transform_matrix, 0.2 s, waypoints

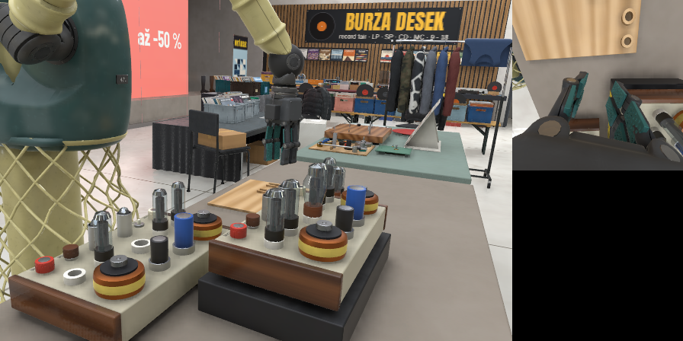R 741 -138 193, 0 -1 -100, 87 -49 0, 44. Base. Camera 941 -1129 409, -25 94 -25, 96 27 4
matrix: 0.490 0.872 -0.005 0.741 0.872 -0.490 -0.006 -0.138 -0.008 -0.001 -1.000 0.193; gripper: 0.044
base: 0.000 0.000 0.000

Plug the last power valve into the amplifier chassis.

matrix: 0.467 0.884 0.001 0.765 0.884 -0.467 0.005 -0.088 0.005 -0.001 -1.000 0.189; gripper: 0.049
